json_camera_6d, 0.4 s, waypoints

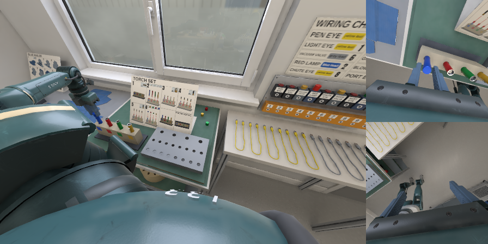R 481 74 56, 0 72 70, 79 43 -44, 110. L -471 -47 650, -1 72 69, 97 17 -17, 29. Base. Head 38 44. Camera 591, 0 -72 -70
{"right": {"position": [0.481, 0.074, 0.056], "rotation": [0.614, -0.549, 0.567, 0.789, 0.427, -0.441], "gripper": 0.110}, "left": {"position": [-0.471, -0.047, 0.650], "rotation": [0.239, -0.671, 0.702, 0.971, 0.169, -0.169], "gripper": 0.029}, "base": [0.000, 0.000, 0.000], "head": [0.659, 0.769]}

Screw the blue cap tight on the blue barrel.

{"right": {"position": [0.481, 0.073, 0.056], "rotation": [0.614, -0.549, 0.567, 0.790, 0.426, -0.441], "gripper": 0.110}, "left": {"position": [-0.472, -0.047, 0.649], "rotation": [0.248, -0.667, 0.703, 0.969, 0.175, -0.176], "gripper": 0.014}, "base": [0.000, 0.000, 0.000], "head": [0.657, 0.768]}
